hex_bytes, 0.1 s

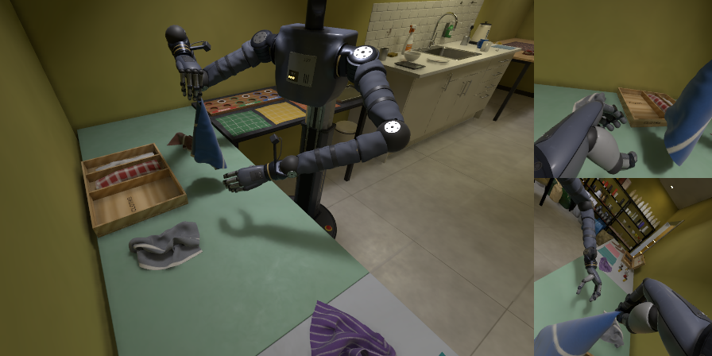R -235 333 885, 3 95 -30, 56 -26 -79, 0, tips 13 44 124, 20 51 126, 4 48 125, -12 47 122, -28 49 110. L -107 574 752, -56 58 59, 78 14 61, 52, tips 15 -13 124, 21 -80 126, 4 -81 125, -12 -81 122, -27 -83 110. Base. Camera 732, 1 61 79, 100 -2 0

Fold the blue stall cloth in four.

8088098017EB81975BFF68008008008008008008008008008008008008008008007EB80080D80785F7DC75E800800800800800800800800800800800800800800800800800800
